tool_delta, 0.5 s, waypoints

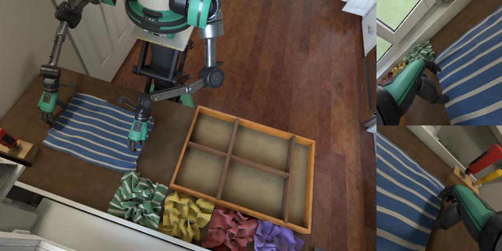R -553 989 560, -1 100 -1, -30 -1 -95, 70, tips 15 4 124, 21 89 125, 4 89 125, -12 89 122, -27 90 109. L -169 989 441, 0 100 -1, 30 1 95, 70, tips 15 -5 125, 24 -89 125, 6 -89 125, -10 -41 66, -21 -39 60. Base. Camera 1764, 6 88 47, 100 -7 0

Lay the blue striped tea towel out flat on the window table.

R495487531501501501501t500500500i500500500m500500500r500500500l500502500 L496508529500501501501t500500500m500500500r500500499l500500500 B500500500
